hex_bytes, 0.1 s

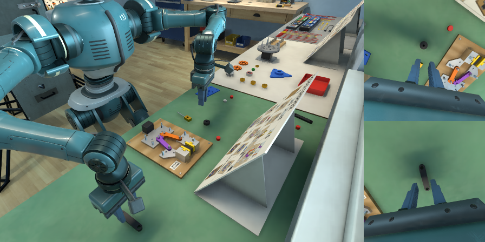R -146 482 267, 0 100 1, -58 1 -81, 30. L 69 416 666, 0 100 0, -42 0 -91, 20. Base. Camera 1352, -1 61 79, 100 2 0

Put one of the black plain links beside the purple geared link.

801805828800800800BAB800800800800800800D20800800800
